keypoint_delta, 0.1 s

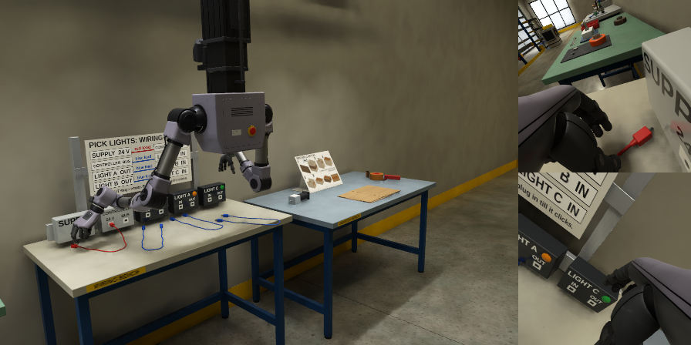R -197 433 2303, 0 100 0, -68 0 73, 96, tips 15 -12 123, 26 105 124, 5 106 125, -16 106 122, -40 102 103. L -830 625 1757, -22 97 13, 51 0 86, 33, tips 15 -23 125, 23 -71 126, 5 -71 125, -11 -40 66, -27 -37 60. Base. Camera 677, -1 19 98, 100 3 0

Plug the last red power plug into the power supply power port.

R500500500500500500500500500t500500500i500500500r500500500 L496499503495500502500500489t500500500i500500500m500500500r500500500l500500500 B500500500
